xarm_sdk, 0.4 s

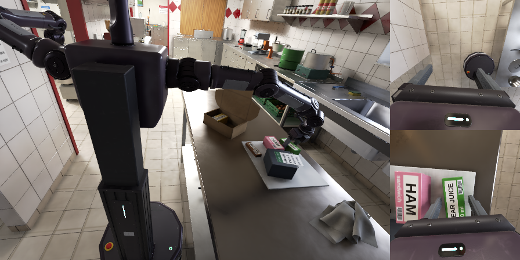R 186 -816 42, 28 9 -96, 29 -96 -1, 66. L 405 460 243, 0 0 -100, 0 -100 0, 110. Base. Camera -606 -232 604, 84 -5 -54, 0 -100 8
right.set_servo_cartesian([186.2, -816.2, 42.3, -179.7, -17.0, 16.9])
right.set_gripper_position(506)
left.set_servo_cartesian([404.7, 460.1, 243.1, -180.0, 0.1, 0.0])
left.set_gripper_position(850)
base.move(0.0, 0.0, 0.0)

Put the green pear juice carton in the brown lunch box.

right.set_servo_cartesian([185.6, -815.7, 33.4, -179.9, -17.0, 16.8])
left.set_servo_cartesian([404.6, 460.2, 243.1, -180.0, 0.1, 0.0])
